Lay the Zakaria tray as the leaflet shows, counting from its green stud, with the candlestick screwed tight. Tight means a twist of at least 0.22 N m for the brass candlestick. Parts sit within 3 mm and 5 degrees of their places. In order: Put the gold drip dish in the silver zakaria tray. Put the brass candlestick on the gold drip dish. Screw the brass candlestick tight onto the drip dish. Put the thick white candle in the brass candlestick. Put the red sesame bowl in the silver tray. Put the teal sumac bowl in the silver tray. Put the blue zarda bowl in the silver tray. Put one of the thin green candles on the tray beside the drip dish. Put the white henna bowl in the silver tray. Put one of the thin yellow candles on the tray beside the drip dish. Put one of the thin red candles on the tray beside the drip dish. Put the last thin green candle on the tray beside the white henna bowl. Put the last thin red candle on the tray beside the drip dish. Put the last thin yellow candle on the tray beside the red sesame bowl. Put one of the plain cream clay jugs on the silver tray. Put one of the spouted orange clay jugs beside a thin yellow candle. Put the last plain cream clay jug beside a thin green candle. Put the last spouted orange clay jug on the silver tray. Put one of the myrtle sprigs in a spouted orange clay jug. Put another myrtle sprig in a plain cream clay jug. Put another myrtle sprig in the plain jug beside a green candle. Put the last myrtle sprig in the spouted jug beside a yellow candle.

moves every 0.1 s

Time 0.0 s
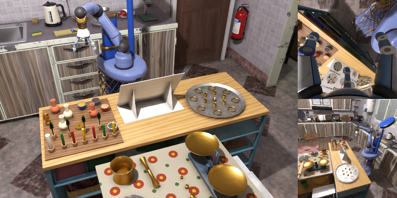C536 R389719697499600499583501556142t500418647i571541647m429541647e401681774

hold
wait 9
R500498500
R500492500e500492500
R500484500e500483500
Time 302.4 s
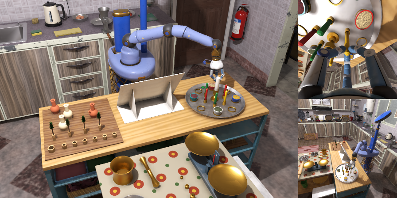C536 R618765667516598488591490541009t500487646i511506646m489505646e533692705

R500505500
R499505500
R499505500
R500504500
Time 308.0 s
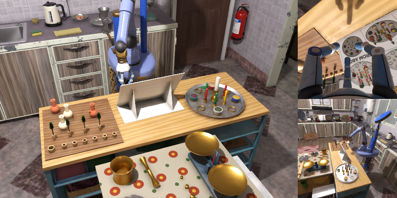C536 R455759644506599485578486439046t500469647i527515647m473516647e465643716

R450502478500510500500
R450502478499511501500e496510473
R451502477499511501500
R451501476500511500500
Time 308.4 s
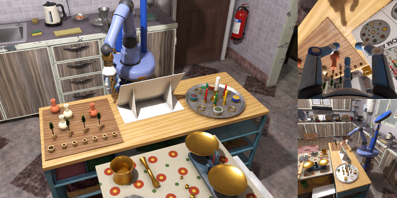C536 R434760635504599485567486427046t500469647i527515647m473516647e462648704

R451502476500510500500
R451502476499510500500
R452502475499511500500
R452502475499511500500
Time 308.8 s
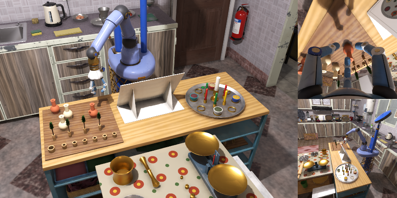C536 R412761624503599485555486417046t500469647i527515647m473516647e455655691

R452502475499511500500
R452501474499510500500
R453502473499510500500
R453502473498511500500
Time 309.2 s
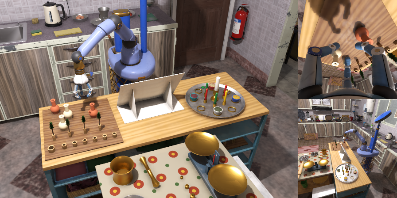C536 R391762613501599484541485410046t500469647i527515647m473516647e444667679

R453502473498511500500
R454502473499510500500
R461503477499509500500
R470504481498507500500
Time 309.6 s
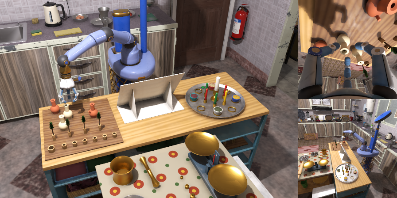C536 R373763603500599484528485405046t500469647i527515647m473516647e430684672

R481504488498504501500
R490505493499502501500
R496503496
R499502499499501500500
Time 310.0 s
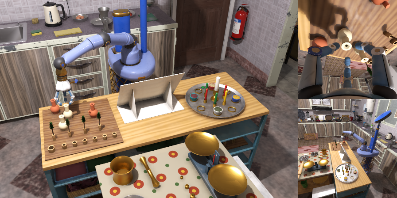C536 R369765601499599483525484405046t500469647i527515647m473516647e425691670

R500500500
hold
hold
hold
R500507500
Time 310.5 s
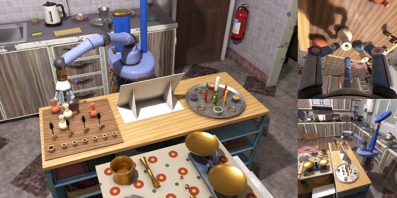C536 R369765601499598482524483404046t500469647i527515647m473516647e425691670

R499515500
R499520500500500501500
R500521500e503507495
R501516500e503507495
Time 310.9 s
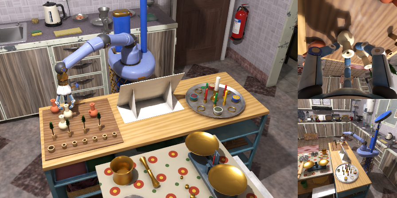C536 R369774601498598483525484404046t500469647i527515647m473516647e425694669

R500509499
hold
R500501500
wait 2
Rt500503500i497498500m503498500
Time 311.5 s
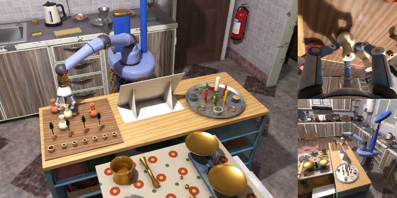C536 R369776600498598483525484404046t500469647i527515647m473516647e426695668

Rt500505500i495497500m505497500
hold
Rt500505500i495497500m505497500
Rt500505500i495497500m505497500
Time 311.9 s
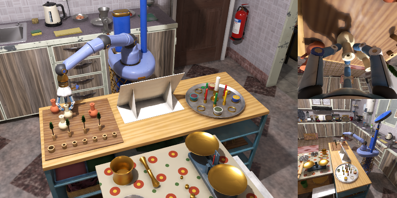C536 R369776600498598483525484404033t500475647i521512647m479512647e426695668

Rt500505500i495497500m505497500
Rt500505500i495497500m505497500
Rt500505500i495497500m505497500
Rt500505500i495497500m505497500
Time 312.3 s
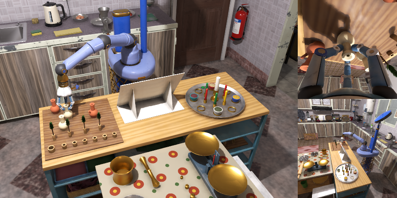C536 R369776600498598483525484404022t500481647i517510647m484509647e426695668

Rt500499500i500500499m505497500
Rt500503499i496497498m503498498
R500500500t500508496i489493494m509495494
Rt500512495i486492493m511493493
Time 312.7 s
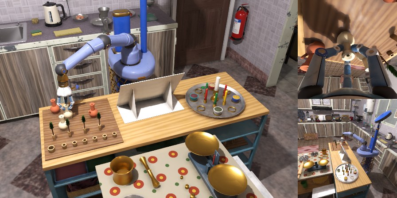C536 R369776600498598483525484404019t500481647i516509647m486508646e426695668

hold
hold
R501493501t500510496i488492494
R504487503500499500500
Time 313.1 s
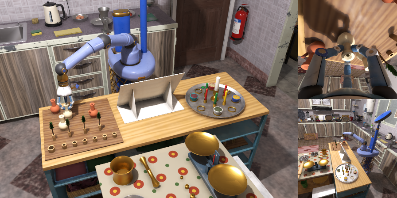C536 R369774601498598483525484404019t500481647i515509647m487508646e426694668

R513484509500498500500
R523483516500497500500
R532483523501496500500t500512495i487491493m512493494
R539485528501495500500t500513494i485490492m513492493
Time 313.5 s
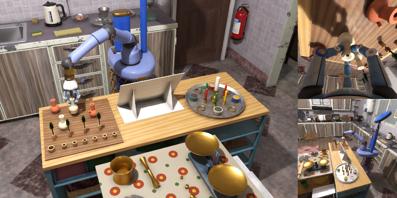C536 R380767608499598482530484406018t500482647i515509647m487508646e434680672

R542487530501494500500t500514493i484489490m515491491
R542488531502494500500
R542490531502494500500i484489491
R543491530502494499500m514490492e526471525
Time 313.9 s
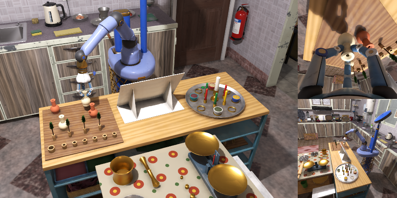C536 R398763621499598483538484409018t500482647i515509646m487508646e447663683

R543491529502494499500e525474526
R544491528502494499500e522476529
R545492526501494500500e520479530
R546493525501494500500
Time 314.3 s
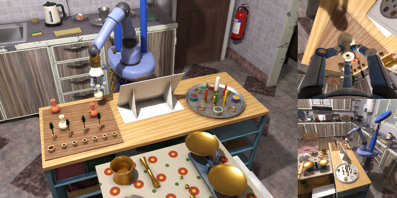C536 R418759633500599483546485413018t500482647i515509647m487508646e457652695

R547493523502494499500
R547493521502494499500
R548494520501494500500
R548494518501494500500
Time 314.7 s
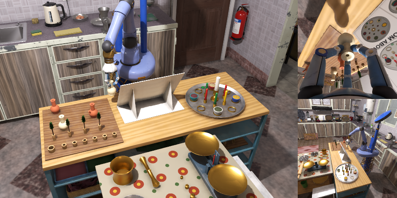C536 R439757642502599484554486417018t500482647i515508647m487508646e463645710

R549494518501494499500
R548495516501494499500
R549495515501494500500m513489492
R550495515501494500500
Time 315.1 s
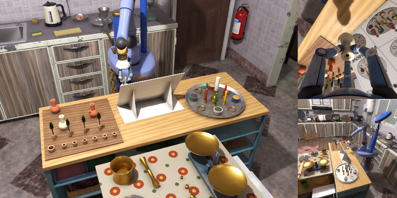C536 R460755649503599485561486422018t500481647i515508647m487508646e465642721

R550495514501494499500
R549495513501494499500
R550495513501493499500
R551496513501494499500
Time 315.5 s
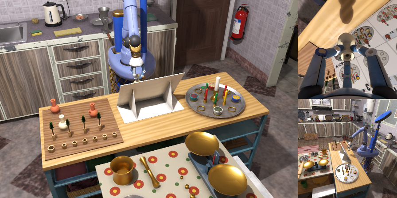C536 R482753654504599486568487428018t500481647i515508646m487507646e466641727

R551496512501494499500
R550496511500494499500
R549496510500494499500
R546496509500494499500
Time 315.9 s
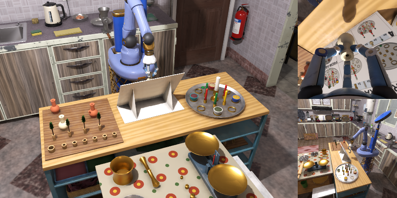C536 R504751659506599487574487434018t500481647i515508646m487507646e469641727

R539497507501495499500
R528498505500497499500
R515499503500498499500
Rt500515493i486489491m513490492
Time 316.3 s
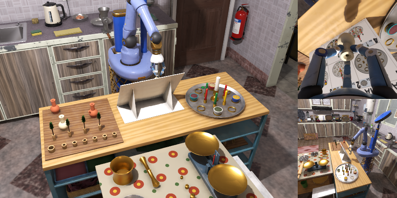C536 R514751661507599487577487437018t500481647i515508646m487507646e473642725

hold
hold
R500499500
B500506500
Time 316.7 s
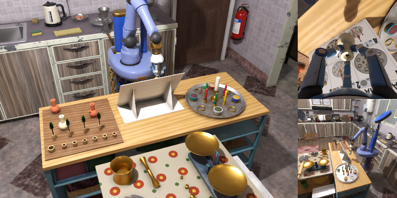C536 R514751661507599488577487437018t500481647i515508646m487507646e473642725

B500517500
B500527500
B500535500
B500539500
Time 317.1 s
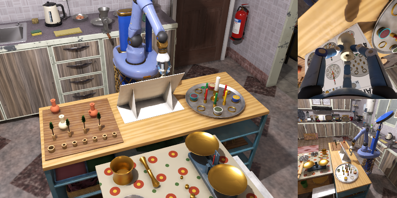C536 R526751665507599488577487437018t500481647i515508646m487507646e483642729

B499541500
B499539500
B500531500
B500522500
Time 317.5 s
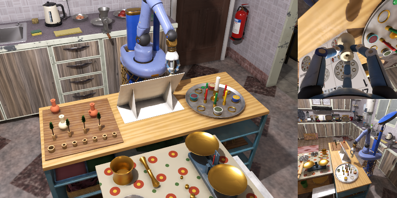C536 R540751670507599487577487437018t500481647i515508646m487507646e498642734

B500511500
hold
hold
hold
